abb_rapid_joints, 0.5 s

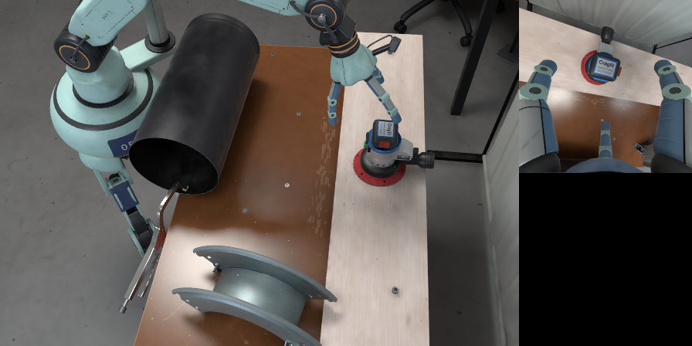R joints -35 34 62 -7 55 96, 576 390 224, 33 20 -92, 51 -86 0, 142, tips 0 -82 146, 71 41 147, -71 41 147. Torso joints 284. Camera 1111 -201 1065, -51 29 -81, 58 81 -8
MoveAbsJ [-35.2,34.3,61.8,-6.8,55.2,95.9], vmax, fine, tool0;
g_MoveTo 142.1;
Set_thumb [0.0,-82.2,146.5];
Set_index [71.3,41.3,146.6];
Set_middle [-71.1,40.7,146.8];
Set_torso [284.1];

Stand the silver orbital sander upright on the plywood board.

MoveAbsJ [-35.6,25.3,70.8,-7.0,55.5,96.4], vmax, fine, tool0;
Set_thumb [0.0,-81.5,146.1];
Set_index [71.3,41.2,146.7];
Set_middle [-71.3,41.0,147.2];
